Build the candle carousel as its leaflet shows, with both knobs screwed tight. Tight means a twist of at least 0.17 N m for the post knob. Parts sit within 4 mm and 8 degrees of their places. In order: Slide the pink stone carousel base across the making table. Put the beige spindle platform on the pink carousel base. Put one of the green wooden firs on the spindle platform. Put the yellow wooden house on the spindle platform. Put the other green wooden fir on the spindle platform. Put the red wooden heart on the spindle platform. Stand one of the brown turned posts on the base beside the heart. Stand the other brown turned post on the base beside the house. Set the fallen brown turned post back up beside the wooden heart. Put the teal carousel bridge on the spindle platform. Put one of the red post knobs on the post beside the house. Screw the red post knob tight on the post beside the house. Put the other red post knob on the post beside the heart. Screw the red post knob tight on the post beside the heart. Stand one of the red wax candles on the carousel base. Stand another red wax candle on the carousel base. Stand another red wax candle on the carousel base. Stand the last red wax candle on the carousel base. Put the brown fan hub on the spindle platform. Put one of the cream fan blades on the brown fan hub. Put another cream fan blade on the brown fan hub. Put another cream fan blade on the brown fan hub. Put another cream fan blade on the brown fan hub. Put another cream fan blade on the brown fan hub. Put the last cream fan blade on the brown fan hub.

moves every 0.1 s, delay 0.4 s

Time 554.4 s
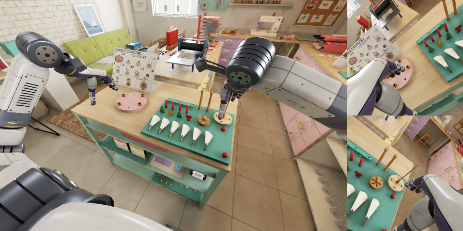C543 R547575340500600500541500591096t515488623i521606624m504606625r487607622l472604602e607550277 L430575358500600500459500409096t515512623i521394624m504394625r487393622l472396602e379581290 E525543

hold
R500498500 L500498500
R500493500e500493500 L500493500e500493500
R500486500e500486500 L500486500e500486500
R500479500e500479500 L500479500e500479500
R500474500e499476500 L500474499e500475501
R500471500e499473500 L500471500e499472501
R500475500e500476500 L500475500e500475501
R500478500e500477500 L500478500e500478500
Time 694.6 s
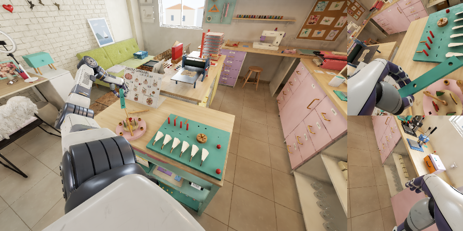C542 R613575276500600500592500538096t515488623i521606624m504606625r487607622l472604602e626541192 L420608414504600502406504465019t515470624i524436625m506436625r490458556l478459551e412580332 E551542

L499506500
L499511501498500501500
L499514501
L500514501498499501500
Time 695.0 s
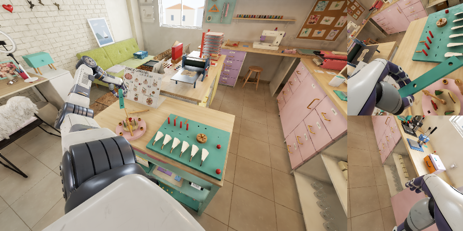C542 R613575276500600500592500538096t515488623i521606624m504606625r487607622l472604602e626541191 L419608413504600502406504465019t515470624i524436625m506436625r490458556l478459551e412580332 E551542

L500514500498499501500
L500512500
L500507501499500500500
hold
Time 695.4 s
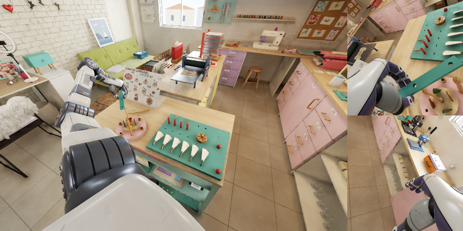C542 R613575276500600500592500538096t515488623i521606624m504606625r487607622l472604602e626541191 L419611414503600499406502465019t515470624i524436625m506436625r490458556l478459551e412579332 E551542

L500500500
hold
hold
L500500500
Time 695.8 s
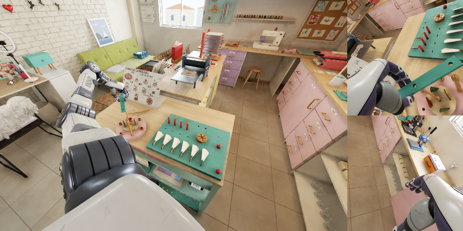C542 R613575276500600500592500538096t515488623i521606624m504606625r487607622l472604602e626541191 L419616414502600497407501464019t515470624i524436625m506436625r490458556l478459551e413580333 E551542

L501501500
L501502501501500500500
L501504500
L500505500
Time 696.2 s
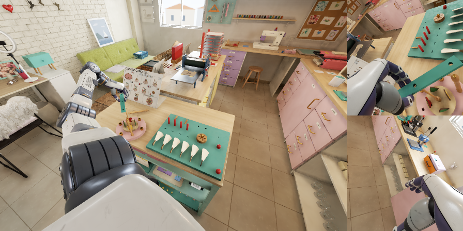C542 R613575276500600500592500538096t515488623i521606624m504606625r487607622l472604602e626541191 L419616414502600497407501464019t515470624i524436625m506436625r490458556l478459551e413580333 E551542

L500505499t500487496m500506498r500499500
L500505500
L500505500
L500504500
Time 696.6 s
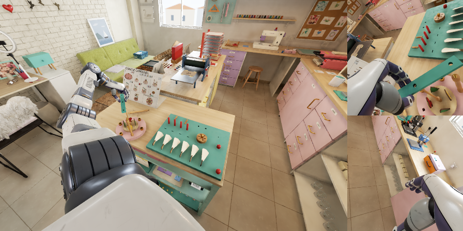C542 R613575276500600500592500538096t515488623i521606624m504606625r487607622l472604602e626541191 L419617414502600498407501464019t515470624i524436625m506436625r490458556l478459551e413581332 E551542

L500502500
hold
hold
hold
